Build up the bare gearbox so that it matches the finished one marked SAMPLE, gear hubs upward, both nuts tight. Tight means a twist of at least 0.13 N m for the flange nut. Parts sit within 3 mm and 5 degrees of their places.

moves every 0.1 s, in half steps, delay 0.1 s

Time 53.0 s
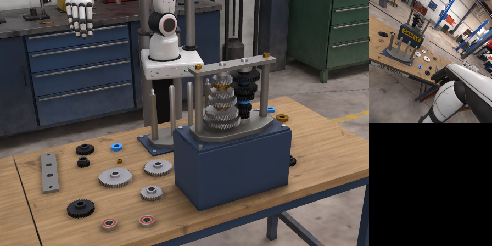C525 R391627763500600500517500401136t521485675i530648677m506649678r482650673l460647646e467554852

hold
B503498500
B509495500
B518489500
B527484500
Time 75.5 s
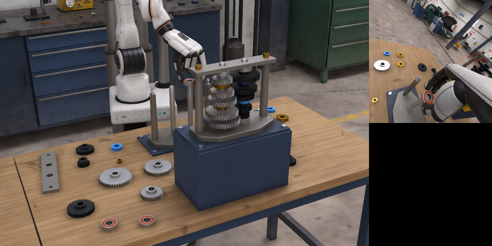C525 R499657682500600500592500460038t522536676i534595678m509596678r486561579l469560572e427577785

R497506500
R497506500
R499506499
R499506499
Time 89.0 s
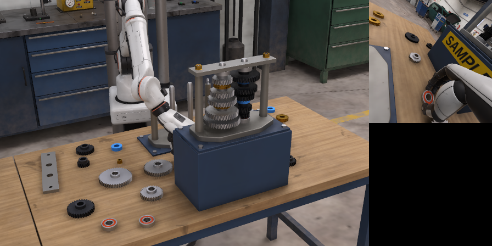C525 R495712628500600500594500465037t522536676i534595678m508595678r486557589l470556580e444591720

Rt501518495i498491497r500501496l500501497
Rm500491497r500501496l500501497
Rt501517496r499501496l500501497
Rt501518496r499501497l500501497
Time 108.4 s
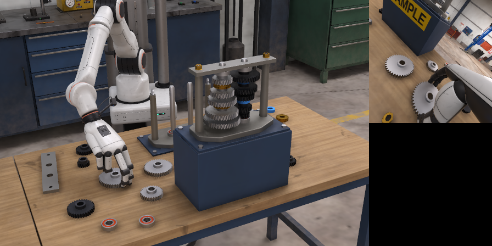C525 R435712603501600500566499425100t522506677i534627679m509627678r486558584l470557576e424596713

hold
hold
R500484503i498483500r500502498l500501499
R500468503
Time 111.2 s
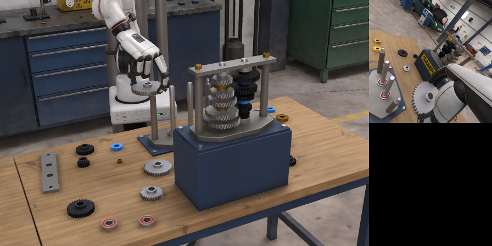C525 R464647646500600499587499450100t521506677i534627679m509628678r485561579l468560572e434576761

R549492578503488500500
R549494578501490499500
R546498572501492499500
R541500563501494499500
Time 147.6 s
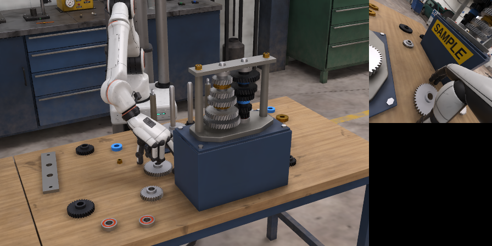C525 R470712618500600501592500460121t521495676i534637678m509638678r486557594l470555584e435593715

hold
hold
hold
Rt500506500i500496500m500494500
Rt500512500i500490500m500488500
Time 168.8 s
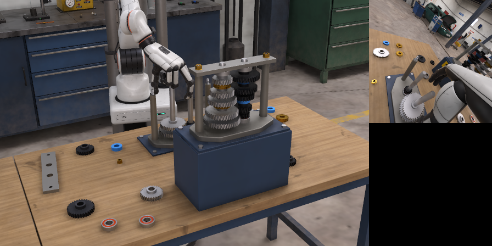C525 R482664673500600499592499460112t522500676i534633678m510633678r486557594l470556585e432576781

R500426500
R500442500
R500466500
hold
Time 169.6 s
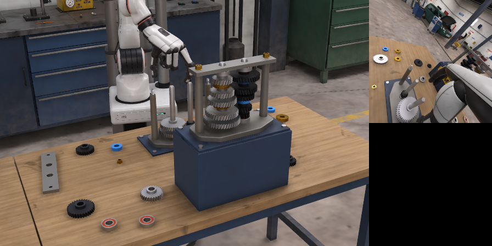C525 R483650673500600500591500459111t522500676i534633678m509632678r486557594l470556585e431577784

R574490501500510500500t500514500i500488500m500488500
R584490502499514499500t500513500i500486500m500488500
R592490501499518499500t500503500i500497500m500499500
R592490501499518499500t500515499i499493500m500493499r500500497l501500498
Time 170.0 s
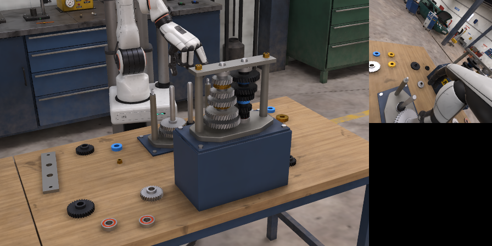C525 R499648673499600500587501451081t522516676i534618678m509618678r486557594l470556585e429577781

R594490500497520497500t500503500i500496500m500495500r499500500l501500500
R594494500496522499500t500508500i500493500m500494500r500500499l500500499
R595498498496524499500t500496501i500499501m500499501r500500501l500500501
R593504497497524497500i500501500r500500501
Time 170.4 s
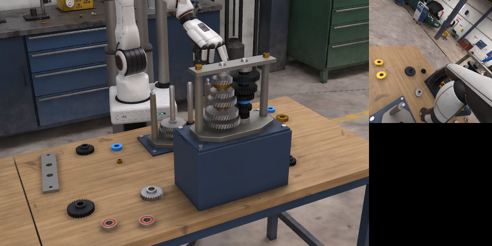C525 R519646673498600500578502437068t522524676i534612678m509613678r486557593l470556584e430576774

R592508496497522497500i500501500
R593514494497524497500
R592518493497524497500
R587520492499522499500
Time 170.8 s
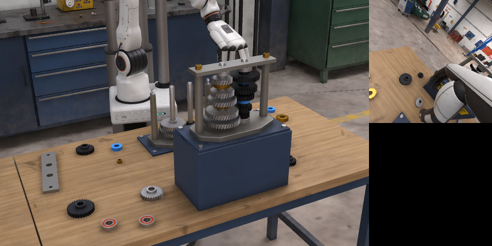C525 R540649671497600500565501424072t522520677i533614678m509614678r486557594l470556584e439576764

R587524489499520499500
R587528486497518497500
R581536484497516497500
R574542477497516500500
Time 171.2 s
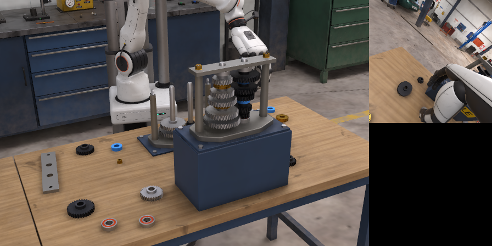C525 R559655668497600499553501415072t522520677i533614678m509614678r486557594l470556584e453579755

R565552469499512499500
R554560463497506497500
R541568456497504497500
R530572454
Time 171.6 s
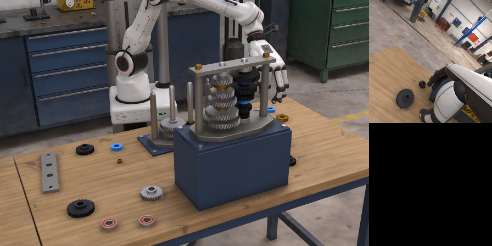C525 R573667661496600499546501411072t522520677i533614678m509614678r486557594l470556584e469586746

R521574452
R518572449
R519570445
R520566441
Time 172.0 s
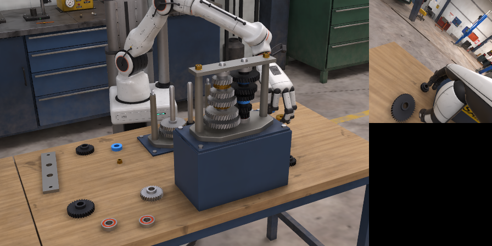C525 R578683650496600499546501411072t522520677i533614678m509614678r486557594l470556584e478594738

R523558435
R523550429
R520544429
R517540438
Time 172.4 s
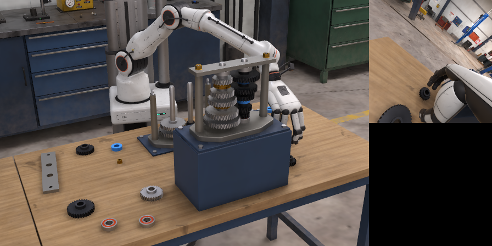C525 R584696636496600499546501411072t522520677i533614678m509614678r486557594l470556584e487606727

R510540453
R503542473
R499534489
R496524496
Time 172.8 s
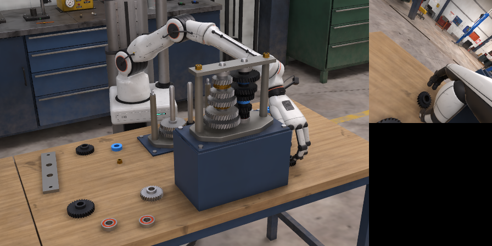C525 R586705627497600499546501411072t522520677i533614678m509614678r486557594l470556584e492617720

R496512499
hold
hold
hold
hold
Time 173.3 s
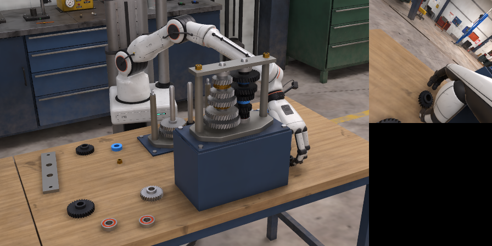C525 R586708627497600498546500411072t522520677i533614678m509614678r486557594l470556584e492618720

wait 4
R496498502501500499500
R496504502502500494500
R494510500502500494500
R496512499
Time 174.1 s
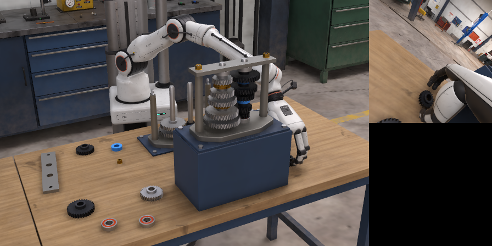C525 R586709627500600500546500411072t522520677i533614678m509614678r486557594l470556584e491617720

R499508501
R499506501
R499504501
R499504501
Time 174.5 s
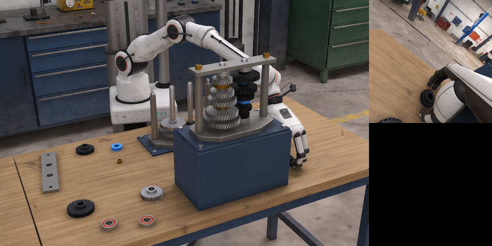C525 R586711626500600500546500411072t522520677i533614678m509614678r486557594l470556584e491618719

hold
R497500503
R497502503
hold
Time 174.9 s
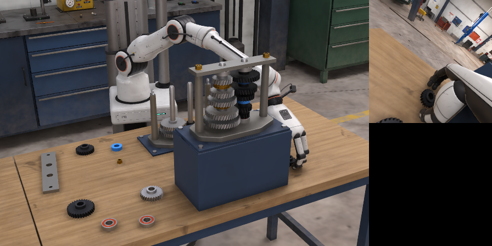C525 R586712626500600500546500411072t522520677i533614678m509614678r486557594l470556584e491618719

R497502503
R496504502t500499500
Rm500501500
hold
R497502503
Rm500501500
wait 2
Rt500505500i500494500m500494500
Rt500511500i500489500m500489500
Rt500512500i500488500m500488500
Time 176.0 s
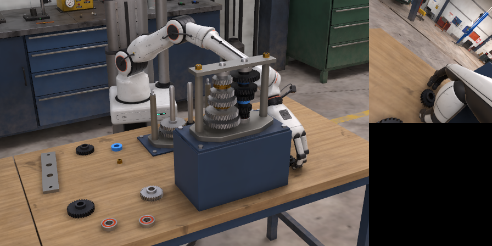C525 R586712626500600500546500411071t522520677i534613678m509613678r486557594l470556584e492618719

R497502500t500511500i500488500m500488500
Rt500511500i500494500m500490500
R497502500t500510500i500494500m500501500
Rt500506498i500497499m500497498
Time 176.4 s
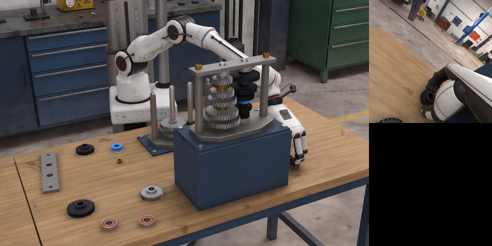C525 R586712627500600500546500411046t521531677i534598678m509598678r486557594l470556584e492619719

Rt501519495i499491498m500490496r500501497l500500497
Rt503531491i498485496m499482494r500500496l501500496
Rt503535489i498484495m499482494r500500496
Rt503536489i498482495m499481494r500500496l501501496
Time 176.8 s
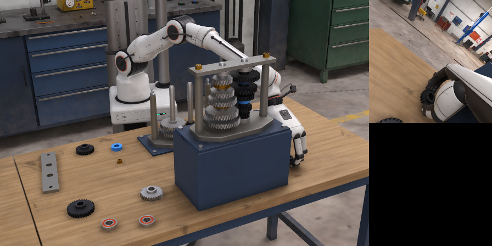C525 R586712626500600500546500411042t522533676i534595678m509598677r486557591l470556582e492619719

R499496501t503536489m500481494r500500496
R499494501r500501496l501501497
R499490501t502535490i497484496r500501496l500501497
R496486502t502533491i497485496m500482494r500501496l500501497
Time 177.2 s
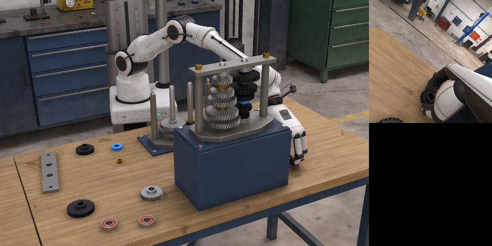C525 R586712627500600500546500411041t522534676i534594678m508597678r486557586l470557578e492619719

R497476503t502530491i497486496m500483494r500501496l500501497
R499466504t502528492i498487496m500484494r500501497l500501497
R501452508t501527493i498488497m500485495r499502498
R498440514t501526493r499502498l500501499
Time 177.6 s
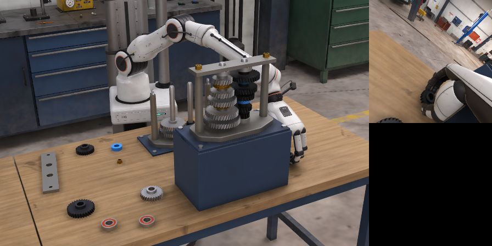C525 R586708627500600500546500411041t522534676i534594678m508597678r486558581l470558574e491617720

R492428527m500486495
R483426546r500502499
R478430561
R474436568
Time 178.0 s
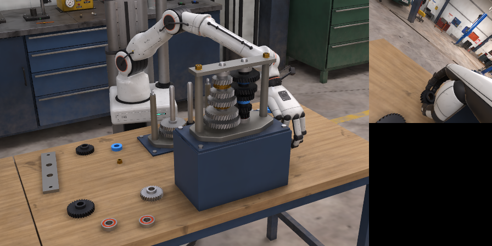C525 R584695633501600500545499411041t522534676i534595678m508598678r486560580l469559572e487608725

R472438568
R472438568
R470436570
R466436569
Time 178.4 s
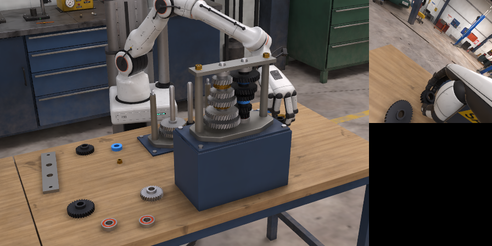C525 R579681647501600499545499411041t522534676i534595678m508598678r486561580l469559572e478595736

R460438563501498501500
R454440561503496503500
R447442554503490503500
R439444551501486501500
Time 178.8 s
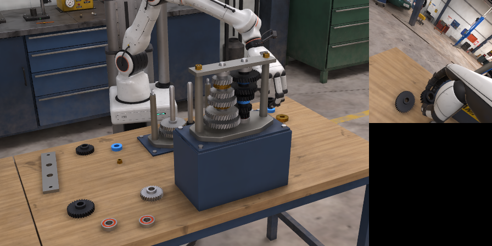C525 R571668661501600499547499412041t522534676i534595678m508598678r486561580l469559572e467585746

R431448545501482501500
R427452540503478503500
R428456533503478503500
R431458530503478500500
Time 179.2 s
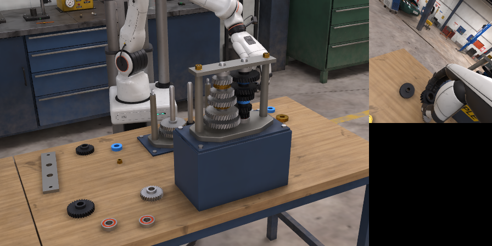C525 R557658671501600499558498419041t522534676i534595678m508598678r486561580l469559572e451578756

R431460527503478500500
R432464525503476503500
R432472523503476503500
R427478519501478501500
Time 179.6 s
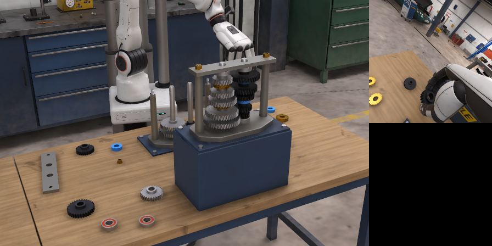C525 R543649677501600499571499430041t522534676i534595678m508598678r486561580l469559572e438576765

R423482515501478501500
R418488511501478501500
R414496507501478501500
R411498504501478501500
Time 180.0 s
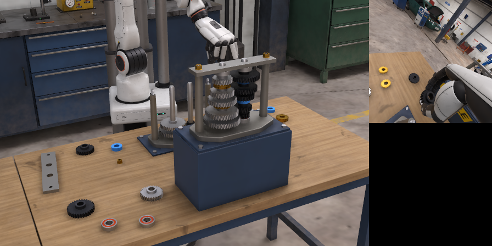C525 R527646680501600499582498443041t522534676i534595678m508598678r486561580l469559572e429576775

R409500503501480501500
R412504503501482501500
R425510503503486503500
R443518501503492503500
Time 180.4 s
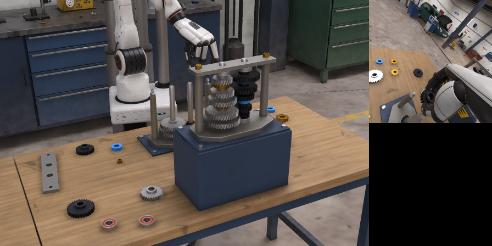C525 R508647682502600499590498456041t522534676i534595678m508598678r486561580l469559572e426577784

R460524500502496504500
R477526499
R490520499
hold
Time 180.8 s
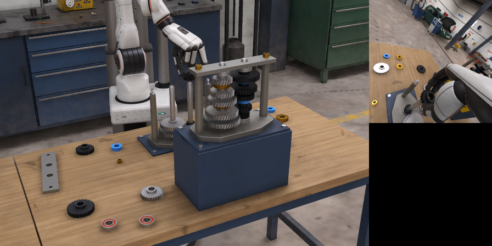C525 R499651682501600500591499460041t522534676i534595678m508598678r486561580l469559572e427578786

hold
hold
R500500500
R501504501
